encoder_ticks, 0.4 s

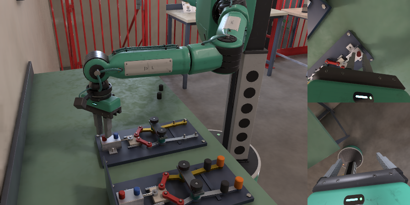R joints 94 64 -67 119 -74 112 -116, 456 -321 1144, -1 0 -100, -9 -100 0, 110. L joints 71 71 -69 64 83 -90 -134, 582 694 931, 0 0 -100, 81 -58 0, 22. Torso joints 626. Base. Camera 471 1393 1397, -5 -88 -47, -100 6 0
3118,2780,1289,3407,1204,3326,727,110,2854,2851,1268,2773,2991,1023,527,22,626,0,0,2048

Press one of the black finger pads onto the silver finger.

3118,2780,1289,3407,1204,3326,727,110,2827,2931,1287,3008,3018,1006,684,42,626,0,0,2048
